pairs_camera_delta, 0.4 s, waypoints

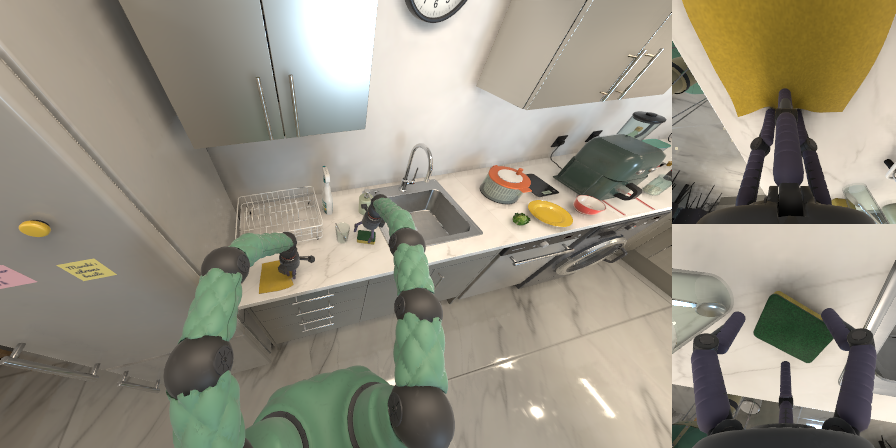R 149 48 1159, -17 57 80, 63 -56 53, 92. L -203 231 1038, -5 67 74, -56 -63 53, 24. Camera 940, 0 -67 -74

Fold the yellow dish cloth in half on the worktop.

R: position x=+0 y=+0 z=+0 | L: position x=-6 y=-2 z=-4 rotation rx=+0.9 ry=+10.0 rz=-9.1 grip=-9
